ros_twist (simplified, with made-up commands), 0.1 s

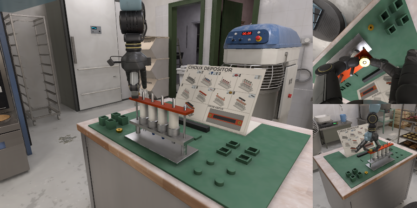R 568 260 1086, 4 3 -100, 80 60 5, 25, tips 0 -26 157, 30 118 163, 0 22 160, -30 119 162. Camera -15 -260 1277, 78 56 -28, 58 -82 -2

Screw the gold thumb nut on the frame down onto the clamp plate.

twist: {linear: {x: 0.003, y: -0.001, z: 0.007}, angular: {x: 0.00, y: -0.07, z: -1.96}}
gripper: {position: 0.009}
thumb: {thumb_x: 0.000, thumb_y: 0.023, thumb_z: 0.002}
index: {index_x: 0.000, index_y: -0.023, index_z: 0.011}
middle: {middle_x: 0.000, middle_y: -0.027, middle_z: -0.002}
ring: {ring_x: 0.000, ring_y: -0.022, ring_z: 0.021}
